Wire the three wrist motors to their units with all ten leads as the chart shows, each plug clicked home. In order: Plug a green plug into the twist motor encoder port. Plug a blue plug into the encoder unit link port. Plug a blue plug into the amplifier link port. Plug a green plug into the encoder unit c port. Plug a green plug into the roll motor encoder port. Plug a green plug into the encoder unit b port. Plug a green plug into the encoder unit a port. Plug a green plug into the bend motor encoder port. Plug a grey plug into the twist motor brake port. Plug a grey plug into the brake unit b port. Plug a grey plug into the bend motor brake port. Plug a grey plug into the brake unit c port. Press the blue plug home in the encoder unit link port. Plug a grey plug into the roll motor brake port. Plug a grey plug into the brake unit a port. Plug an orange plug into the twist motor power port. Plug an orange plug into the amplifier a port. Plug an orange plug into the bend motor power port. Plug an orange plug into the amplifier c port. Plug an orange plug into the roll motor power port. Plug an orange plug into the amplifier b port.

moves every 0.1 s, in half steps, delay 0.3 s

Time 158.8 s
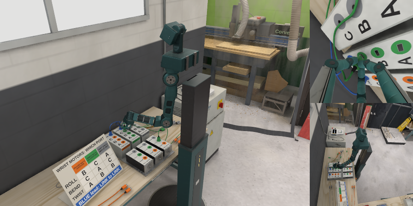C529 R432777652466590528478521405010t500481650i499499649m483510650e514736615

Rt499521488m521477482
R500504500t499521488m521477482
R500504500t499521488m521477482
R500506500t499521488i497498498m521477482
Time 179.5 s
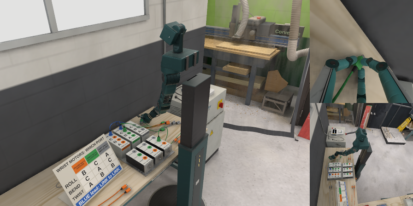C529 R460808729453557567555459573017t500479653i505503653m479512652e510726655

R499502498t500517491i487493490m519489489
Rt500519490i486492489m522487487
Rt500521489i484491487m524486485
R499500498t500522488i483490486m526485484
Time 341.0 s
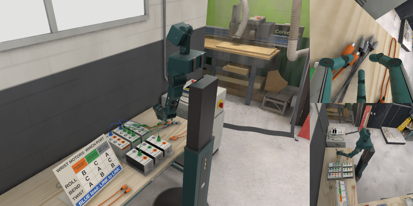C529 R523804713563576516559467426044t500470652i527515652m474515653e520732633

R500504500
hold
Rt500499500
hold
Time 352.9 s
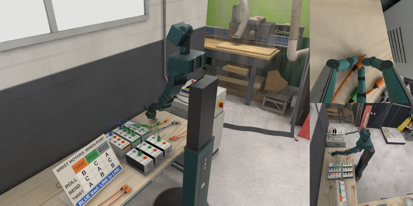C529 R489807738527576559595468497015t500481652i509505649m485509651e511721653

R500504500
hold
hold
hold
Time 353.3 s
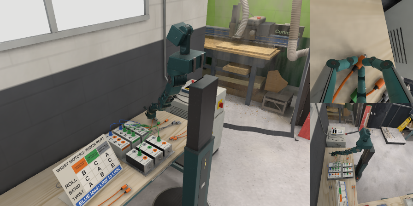C529 R489808738527576559595468498015t500481652i509505649m485509651e511720654

hold
Rt500504498m503498498
R500498500t500501500m501500500
Rt500499500i501501500m499500500
R500494500
R500486500t500499499
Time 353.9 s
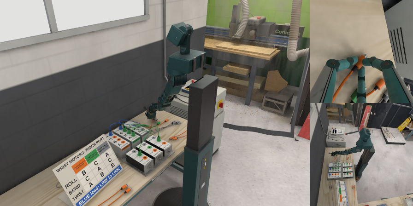C529 R489809738527576559595468498015t500481652i510505649m485509651e511720654

R500478500t500499499i502501500m499501499
R501472502t500494500i507504502m495503500
R500472500t500494500i509505502m493504500
R500474500t500496500i509505503m495503501
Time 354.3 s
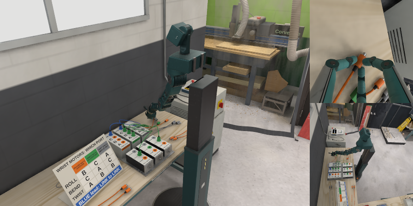C529 R489807738527576559595468498018t500479653i510506649m483510652e511721652

R501476497i507504502
R506482484t500499500i505503502m498501501
R510490468i504502501
R512496460
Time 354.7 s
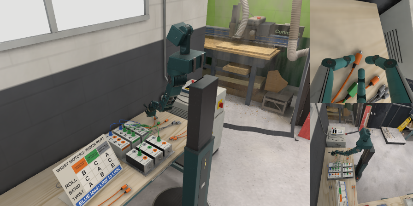C529 R489802738527576559595469498032t500473652i518511651m478513652e513724648

R512496460
R512496460
R512498460500502500500
R514502460503508497500
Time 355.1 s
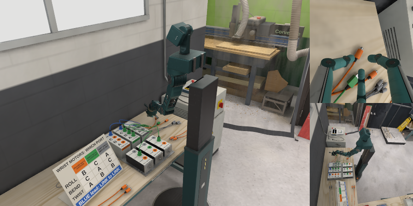C529 R491799733527576559595469498038t500472652i523514652m476514653e516729640

R514504462507516495500
R514504460508518494500
R512504460507518495500
R512502460506518493500
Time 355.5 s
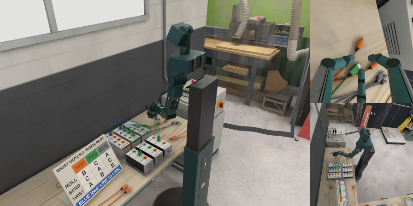C529 R494798724528576559595468495039t500472652i524514652m476514653e520733631

R511502463506518493500
R505502476505512496500
hold
hold
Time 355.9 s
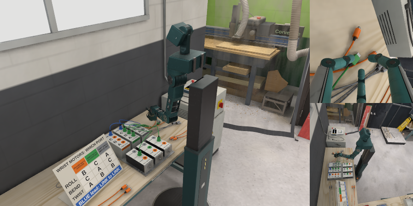C529 R497799716539572558592465481039t500472652i524514652m476514653e521735623

hold
R504506509500494500500
R508510520500490500500
R511512526500488500500
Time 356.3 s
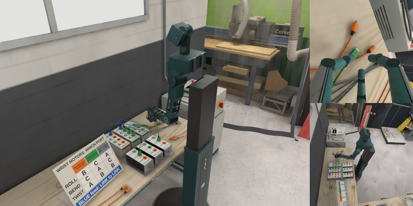C529 R497799713543570557590464476039t500472652i524514652m476514653e522735621

R509512527501488502500
R509512527500488500500
R507512527500488500500
R507512527500488500500
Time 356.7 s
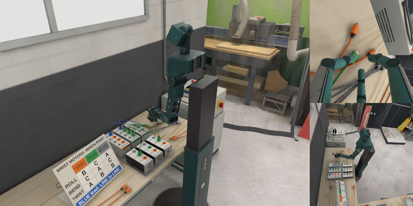C529 R499801716540570560591464481039t500472652i524514652m476514653e522735623

R508512525501490502500
R505512517501492502500
R504512509
R502512504
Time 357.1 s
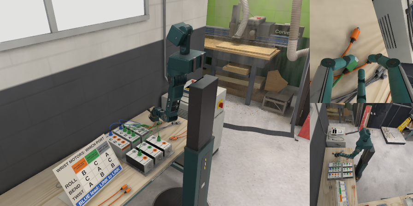C529 R500804722535569563593464489039t500472652i524514652m476514653e521734627

R503512501
R502508499
R500504500
hold
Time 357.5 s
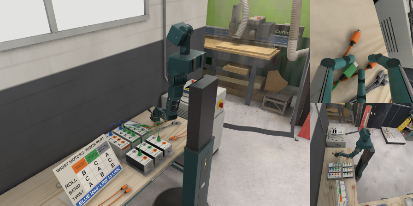C529 R501806725532570564593465492039t500472652i524514652m476514653e521733630

hold
hold
R500502500
R499504498499502498500
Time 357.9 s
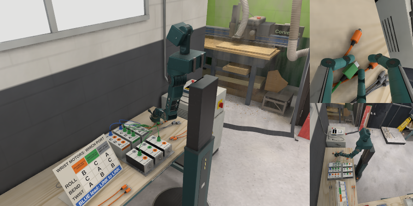C529 R501807725532570564593465492039t500472652i524514652m476514653e521733630

R499504498
R499504498
R498502494
R496500491
R496500491
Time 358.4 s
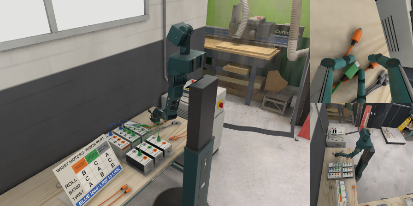C529 R501808724533569564593464491039t500472652i524514652m476514653e521733631

R498500490
R498500490
R498502490
R496502491
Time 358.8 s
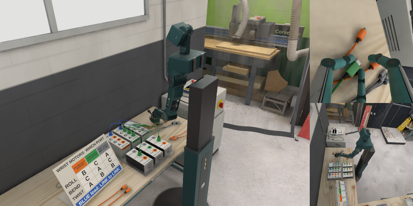C529 R501808723533569564593464491038t500472652i524514652m476514652e521733630

R496500491
R497500493m499501500
R497502493
R497502493
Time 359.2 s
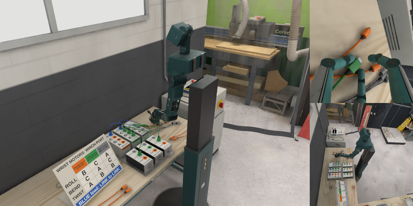C529 R500808721533569564593464492038t500472652i524514652m476514652e521734628

R496500491
R496500491m498501500
R495500493
R495500493
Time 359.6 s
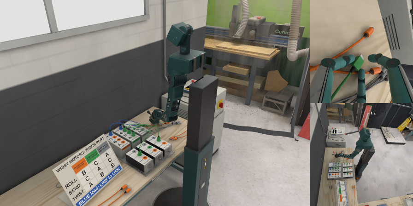C529 R500808719533569564593464491038t500472652i524514652m476514652e521734626

R497500493m498501501
hold
hold
hold
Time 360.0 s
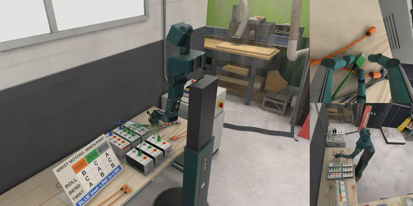C529 R499808718533569564593464492039t500472652i524514652m476514652e522734625

R501500502500498500500
R502500504500492500500
R502500506501490502500
R504502505501488502500
R502502506500488500500
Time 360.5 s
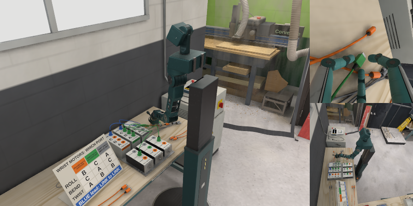C529 R499808717533569564593464492039t500472652i524514652m476514652e522734625

R503502507500488500500m499501501
R500500500500504500500
R498500496
hold
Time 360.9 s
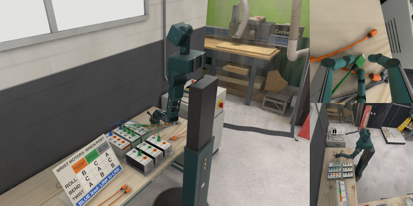C529 R499808718527570567593464500039t500472652i524514652m476514652e523735624

hold
hold
hold
Rt500505500i496498500m505497500
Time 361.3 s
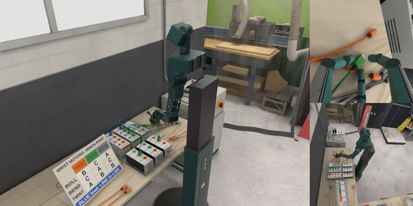C529 R499808718528570566593464498039t500472652i524514652m476514653e523735624

hold
Rt500505500i496497500m505497500
Rt500505500i496497500m506497499
Rt500505500i496497500m505497499
Rt500501500i496497500m501499500
Rt500499500i495497500
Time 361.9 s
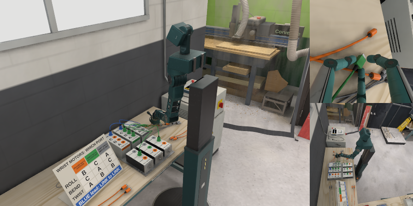C529 R499808718528570566593464498030t500477652i521512652m480512653e523735624

Ri495497500
Ri495497500
Ri495497500
Ri495497499
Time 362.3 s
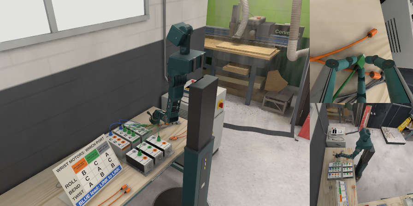C529 R499808718528570566593464498024t500478653i516509653m481511653e523735624

Ri495497499
Ri495497500
hold
Ri496498500
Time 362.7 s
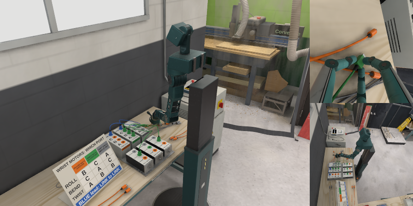C529 R499808718528570566593464498020t500478653i510506653m481511653e523735624

Rt500505498i496498497m506497497
Rt500512495i489493492m514492493
Rt500517493i483490487m521488489
Rt500517492i482490487m521488488
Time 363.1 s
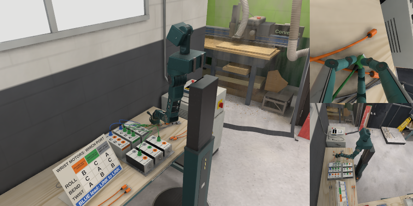C529 R499808718528570566593464498017t500478653i506503653m481511653e523735624

Rt500517492i481489486m522487487
Rt500519490i480488484m524486485
Rt500521489i478487481m526485483
Rt500522488i477487480m528484481
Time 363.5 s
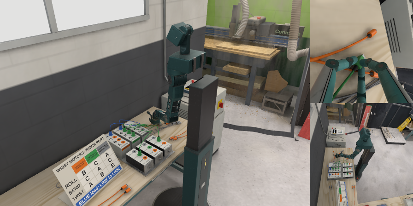C529 R499808718528569566593464498012t500480652i503502651m483510652e523735624

hold
R499500498i478487481
R499492498
R499482498
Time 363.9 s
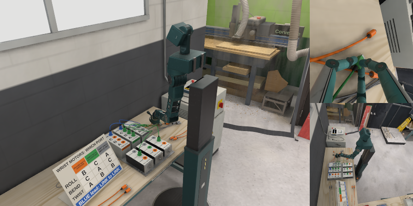C529 R499807718528569567593464498010t500481652i502501650m483510652e523735624

R500476500t500519491i484491487m524486485
R500474500t500516493i488493491m520488488
R500474500m520488488
R500474500t500516492m520488488
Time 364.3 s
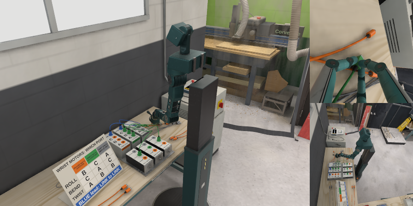C529 R499806718528570566593464498009t500481652i500500649m483510652e523735623

R500474500m520488488
R499476498501496497500
R496476495502492495500
R494472490502484490500
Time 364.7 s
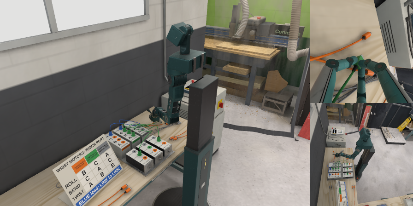C529 R499800718528570566593464498010t500480652i501500649m483510652e524735621

R494462485503478486500m520487488
R492456482504474483500m520487488
R492454482506472482500i488493492m520487488
R492454480506472482500t500518491i487493490m521486486
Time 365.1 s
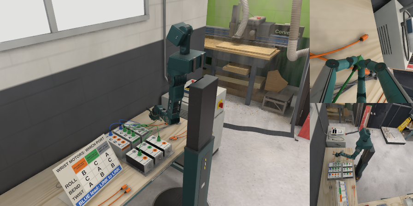C529 R498795717526568569592461504010t500480652i500500649m483510652e525736619

R492456480506472482500t500516492i489493492m520487488
R489458479506474482500m520486488
R489460479506474482500m520486488
R489460479505474481500m520486488
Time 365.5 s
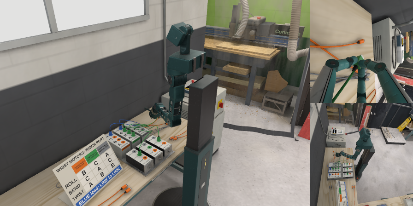C529 R496785713520562576584449520010t500480652i500500649m483510652e527736613

R489462479505474481500m520486487
R491472484505480487500m520486487
Rm520486487
R499498498499498498500i489494492m520486487
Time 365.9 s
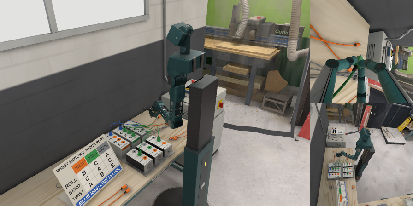C529 R494776709512557581571438533010t500480652i500500649m483510652e529737609

Rm520485487
Rm520485487
Rt499517492m520485488
Ri490494493m520485487
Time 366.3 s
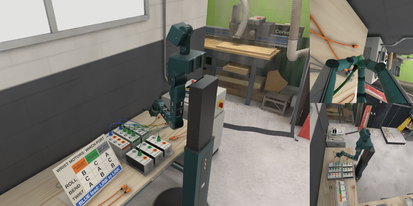C529 R493772706508555583564433538010t500480652i500500649m483510652e530737607

Rm520485487 B499500500
Rm520485487 B498500500
Rt499517492m520485487 B496500500
Rt499517492m519485487 B494500500
Rt499517492m519484487 B493500500
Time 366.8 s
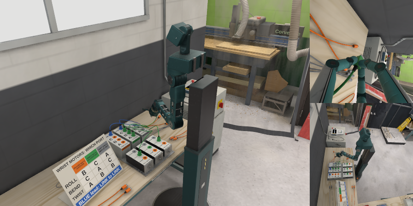C529 R493772706508555583564433538010t500480652i500500649m483510652e530737607

Rt499517492m519484487 B492500500
Rt499517491m519484487 B490500500
Rt499517491m519484487 B489500500
Rt499517492m519484487 B488500500
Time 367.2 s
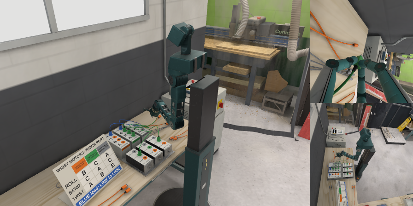C529 R494772705508555583564433538010t500480652i500500649m483510652e532737606

Rt499517492m519484487 B487500500
Rt499517492i491495494m519484487 B486500500
Rt499517492m519484487 B485500500
Rm519484487 B484500500
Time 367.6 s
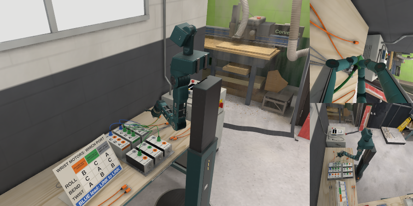C529 R498772702508555583564433538010t500480652i500500649m483510652e535737603

Rt499517491m519483486 B483500500
Rt499517491m519483486 B483500500
Rt499517491m519483486 B483500499
Rt499517491m519483486 B483500499
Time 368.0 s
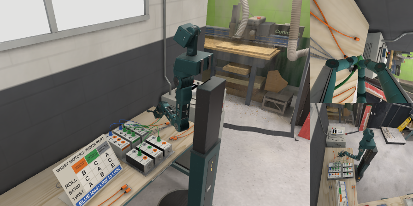C529 R503772698508555583564433538010t500480652i501500650m483510652e540737599

Rt499517491m519483486 B483500500
Rt499517491m519483486 B483500500
Ri492495495m519483487 B484500500
Rt499517491m519483486 B484500500
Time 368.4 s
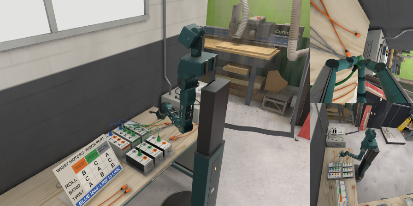C529 R509772694508555583564433538010t500480652i501500650m483510652e546737595

Rt499518491m519483486 B484500500
Rt499518491m519483486 B485500500
Rt499518491m519483486 B486500500
Rt499518491i492496495m519483486 B487500500
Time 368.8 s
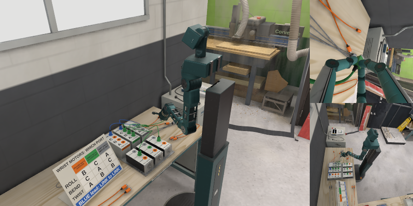C529 R514772689508555583564433538010t500480652i501500650m483510652e551737590

Rt499518491m520483486 B488500500
Rt499518491m520483486 B490500500
Rt499518491i493496495m520483486 B491500500
Rt499518491m520482486 B492500500
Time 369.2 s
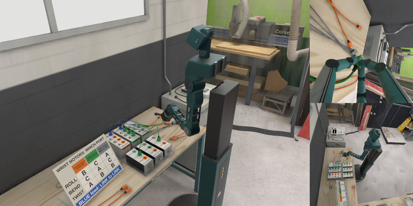C529 R519772686508555583564433538010t500480652i501500650m483510652e556737586

Rt499518491m520482486 B493500500
Rt499518491i493496496m520482486 B495500500
Rt500516493i486492489m520488489 B496500500
hold
